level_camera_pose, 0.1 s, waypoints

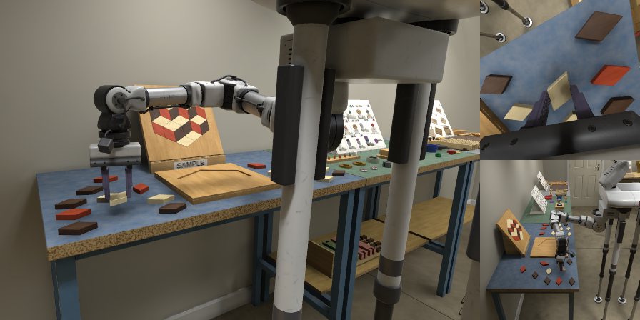R -290 251 731, 0 100 0, -93 0 -37, 37. Base. Camera 300, 1 21 98, 100 -2 0
R427563433500600500407500463037 B500500500

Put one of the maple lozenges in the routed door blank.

R442554462500600500400500492027
